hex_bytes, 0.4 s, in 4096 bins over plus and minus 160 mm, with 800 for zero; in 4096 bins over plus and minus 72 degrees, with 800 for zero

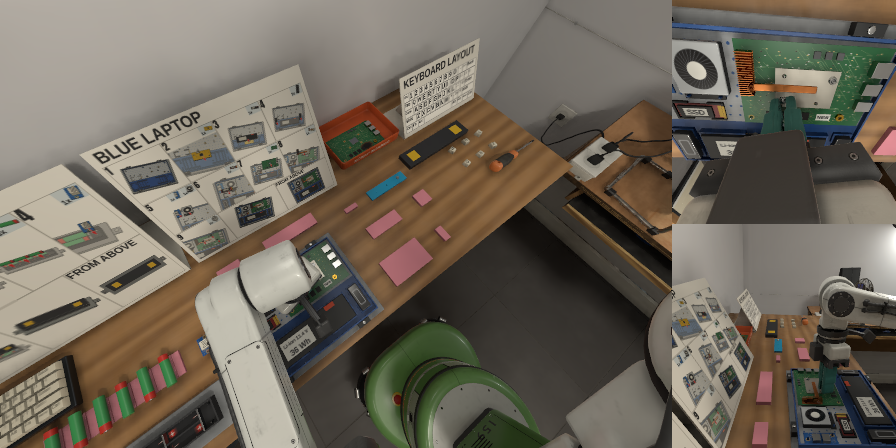R -76 528 52, 1 100 0, 65 -1 76, 7. Base. Head -35 68. Camera 569, 0 93 38, 100 0 0

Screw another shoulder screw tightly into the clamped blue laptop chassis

8097DF80080B7FCA5AFF1800800800800800
